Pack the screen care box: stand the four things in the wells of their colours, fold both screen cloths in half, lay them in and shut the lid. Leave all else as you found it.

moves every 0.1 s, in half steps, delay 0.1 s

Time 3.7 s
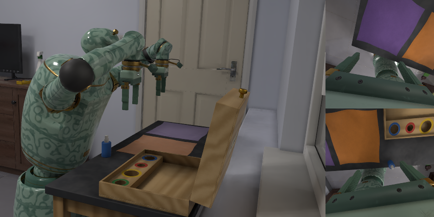C511 R474553522501600500481500402110e443522460 L500555621500600501481501402110e481512690

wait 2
L498500499497502501500
L498502499496502503500
R497498501 L498504499493504505500e505518507
R497498501 L499506497490506506500
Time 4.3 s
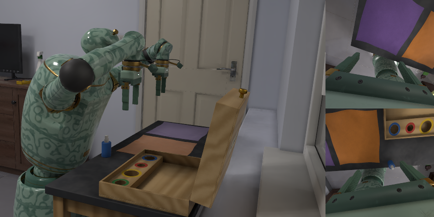C511 R474554522501600500481500402110e443522460 L500556621498600498480498402110e481514691

L498508499485506506500e508540518
L498508499482506508500e508550523
L501510503481506510500e505552523
L503512506479506509500e501558528
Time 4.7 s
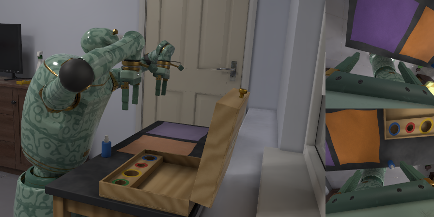C511 R474554522501600500481500402110e443522460 L501558621492599486476484404110e483523695

Re502500501 L503512511477504508500e494560531
L504512518475504509500e486562533
L505512523476502507500e477560538
L508516532477498505500e469562540
